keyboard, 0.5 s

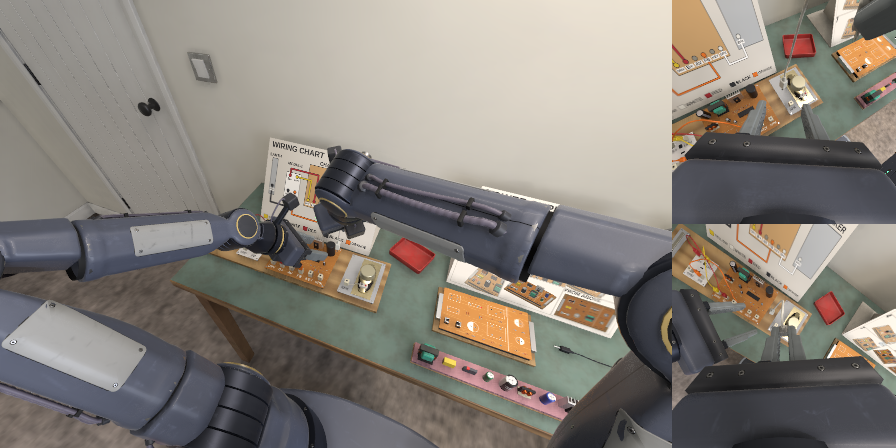R 25 416 401, 4 86 51, 95 -20 26, 11. L -49 516 420, 58 71 40, 56 0 -83, 50. Base. Camera 735, 0 72 69, 100 0 0

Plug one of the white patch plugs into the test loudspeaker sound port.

R> d1 s1 x11 L> d1 s1
